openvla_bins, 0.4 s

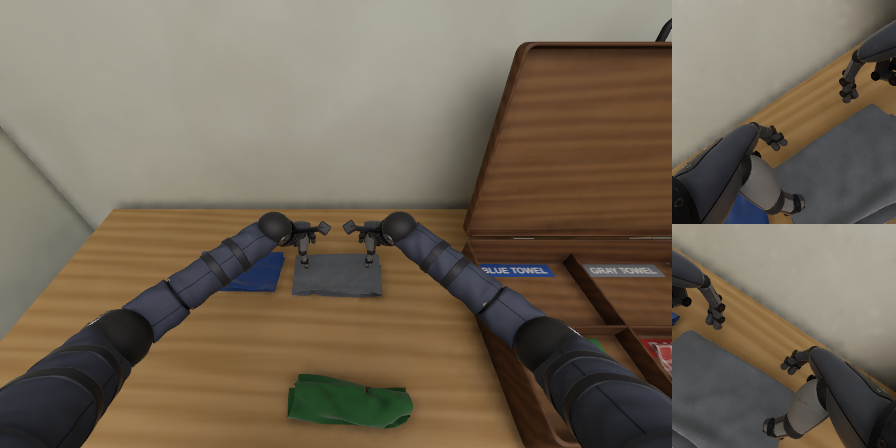R 85 77 786, -15 72 68, -4 -69 72, 74, tips 15 2 124, 23 91 126, 6 91 125, -10 40 66, -21 39 60. L -79 79 784, 15 72 67, -6 69 -72, 74, tips 15 -2 124, 24 -91 125, 6 -91 125, -9 -40 66, -21 -39 60. Base. Head 0 45. Camera 687, 0 -71 -71

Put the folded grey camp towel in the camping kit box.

128 149 158 128 128 128 197 128 128 128 128 128 128 128 128 128 128 128 128 128 128 128 128 149 158 128 128 128 197 128 128 128 128 128 128 128 128 128 128 128 128 128 128 128 128 128 128 128 128
